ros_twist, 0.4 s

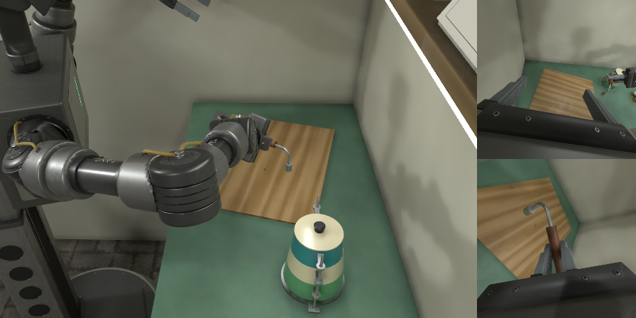R 573 -128 245, 44 69 -58, 48 37 80, 16. L 509 292 437, 76 -40 -51, -46 -89 1, 110. Base. Camera 280 -1035 947, 19 75 -63, 97 -26 -1

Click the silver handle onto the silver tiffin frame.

right_twist: {linear: {x: 0.046, y: -0.182, z: 0.040}, angular: {x: 0.01, y: 0.02, z: -0.68}}
right_gripper: {position: 0.000}
left_twist: {linear: {x: 0.000, y: 0.000, z: 0.000}, angular: {x: 0.00, y: 0.00, z: 0.00}}
left_gripper: {position: 0.110}
cmd_vel: {linear: {x: 0.000, y: 0.000}, angular: {z: 0.000}}
